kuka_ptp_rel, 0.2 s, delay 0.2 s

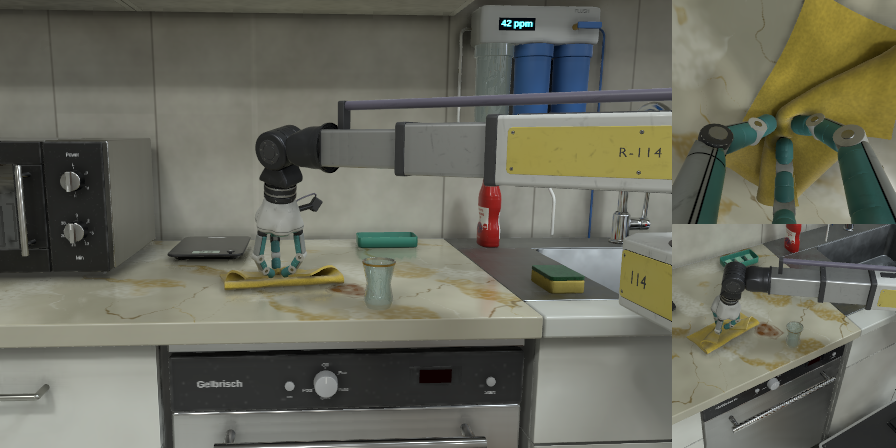R joints 37 119 123 -12 -77 -135, 612 -496 925, 6 -29 -96, -17 94 -29, 17, tips 0 -17 147, 14 9 146, -14 8 146. Torso joints 685. Camera 560 598 1192, -6 -99 -16, -100 6 0

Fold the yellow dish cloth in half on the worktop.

PTP_REL {A1 0.03, A2 0.1, A3 0.1, A4 -0.20, A5 0.26, A6 0.00}
GRIP(33.0)
SET_thumb({thumb_x 0.0, thumb_y -3.1, thumb_z -0.5})
SET_index({index_x 4.8, index_y 2.7, index_z -0.8})
SET_middle({middle_x -4.1, middle_y 2.3, middle_z 0.1})
